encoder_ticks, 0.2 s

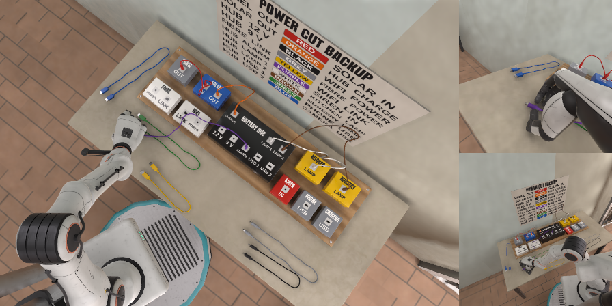R joints -59 29 130 -2 -28 40, 304 520 -1, -17 31 -94, 74 67 9, 6, tips 25 47 154, 25 87 157, 9 62 105, -14 57 94, -30 55 85. Torso joints 487. Base. Camera 529 49 1277, 7 13 -99, 86 -51 0
1376,2373,3523,2028,1726,2503,6,25,47,154,25,87,157,9,62,105,-14,57,94,-30,55,85,487,0,0,2048

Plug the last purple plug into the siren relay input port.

1376,2375,3523,2030,1722,2502,1,25,51,155,26,82,157,9,62,104,-14,57,94,-30,55,84,487,0,0,2048
